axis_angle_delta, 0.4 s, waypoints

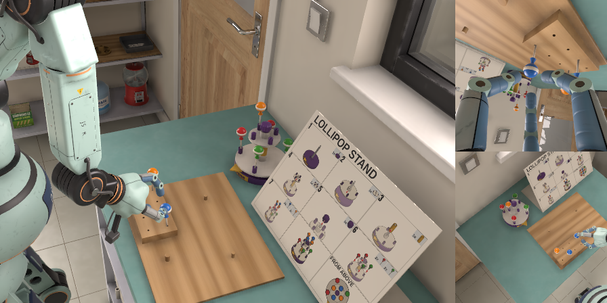R 323 -174 116, 64 30 -71, -30 95 13, 34, tips 0 -25 147, 22 13 147, -22 13 146. Base. Camera 114 -968 911, 34 71 -61, 92 -38 6

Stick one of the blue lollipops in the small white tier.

position: 1.7 0.6 -2.8; rotation: -0.33 0.50 -0.80 0.1; gripper: 3.4; index: 0.0 0.0 0.0; middle: 0.1 0.0 0.0
base: 0.0 0.0 0.0
